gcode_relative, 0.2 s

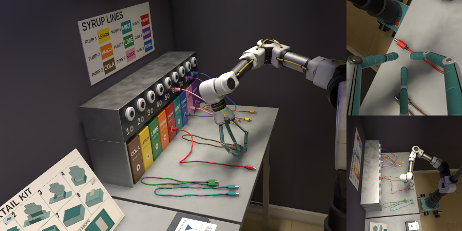R 413 -90 956, -38 1 -93, 93 -3 -38, 28, tips 0 -21 199, 18 10 200, -18 10 200. Base. Camera 128 1101 1681, 40 -82 -41, -91 -39 -10

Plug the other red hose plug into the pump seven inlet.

G91 G1 X-13.6 Y5.3 Z-20.1 A0.0 B0.1 C-1.6 S28.9
